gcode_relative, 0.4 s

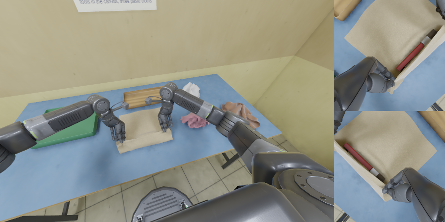R 418 -114 60, -71 0 -70, 68 21 -70, 0, tips 16 53 122, 25 45 124, 4 55 128, -12 47 122, -28 48 109. L 419 120 57, -71 0 -70, -69 21 69, 0, tips 15 -41 125, 21 -52 126, 2 -48 126, -12 -47 122, -28 -49 109. Base. Camera 84 -22 600, 64 -19 -74, -27 -96 1

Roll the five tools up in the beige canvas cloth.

T1 G91 G1 X14.7 Y-0.2 Z-7.6 A-0.3 B1.9 C-0.4 S0.0
T2 G91 G1 X14.6 Y-0.3 Z-7.2 A-0.1 B1.9 C0.0 S0.0
